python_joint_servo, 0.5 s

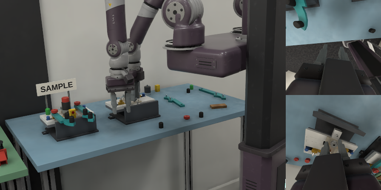R joints -31 57 26 67 0 29 -167, 458 47 89, 1 1 -100, -31 95 0, 30. L joints 16 16 62 101 4 0 -51, 298 259 119, 1 0 -100, -51 -86 -1, 39. Torso joints 900. Base. Camera -671 1072 527, 70 -66 -27, -70 -71 -5
right.servo_j([-0.535, 1.001, 0.461, 1.165, 0.002, 0.504, -2.921])
right.gripper.move(0.030)
left.servo_j([0.284, 0.285, 1.080, 1.769, 0.067, -0.003, -0.882])
left.gripper.move(0.039)
torso.move(0.900)
base.move(0.000, 0.000, 0.000)

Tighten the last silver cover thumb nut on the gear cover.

right.servo_j([-0.536, 0.999, 0.463, 1.166, -0.006, 0.497, -2.887])
right.gripper.move(0.000)
left.servo_j([0.282, 0.286, 1.078, 1.770, 0.068, -0.004, -0.881])
